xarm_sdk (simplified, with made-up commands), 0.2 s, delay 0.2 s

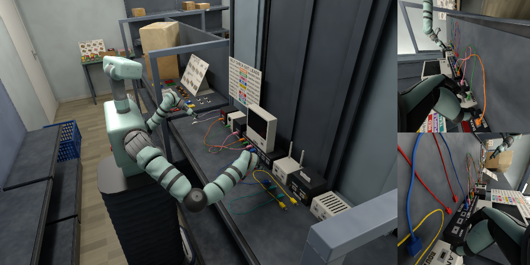R 563 -311 86, 71 -9 -70, 13 99 0, 20, tips 13 16 104, 13 62 106, 5 36 62. L 436 257 116, 67 17 -72, -25 97 0, 14, tips 13 -21 104, 13 -58 105, 5 -37 62. Base. Camera -10 -1087 882, 27 80 -53, 93 -36 -7
right.set_servo_cartesian([562.7, -311.4, 86.4, 179.7, 45.4, 172.1])
right.set_gripper_position(211)
right.move_thumb(12.6, 16.4, 104.3)
right.move_index(12.8, 61.7, 105.5)
right.move_middle(5.4, 36.5, 62.1)
left.set_servo_cartesian([436.4, 257.5, 116.2, 179.7, 43.7, -166.0])
left.set_gripper_position(150)
left.move_thumb(12.9, -20.7, 104.0)
left.move_index(13.0, -58.5, 105.0)
left.move_middle(5.1, -36.6, 61.8)
base.move(0.0, 0.0, 0.0)

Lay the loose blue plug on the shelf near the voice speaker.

right.set_servo_cartesian([555.0, -352.4, 71.0, 180.2, 45.0, 170.6])
right.move_thumb(13.2, 16.4, 104.3)
right.move_middle(5.6, 36.6, 61.8)
left.set_servo_cartesian([436.2, 257.0, 116.4, 179.7, 43.7, -165.9])
left.set_gripper_position(154)
left.move_thumb(12.7, -20.7, 104.0)
left.move_index(12.5, -58.9, 105.1)
left.move_middle(4.7, -37.0, 61.8)
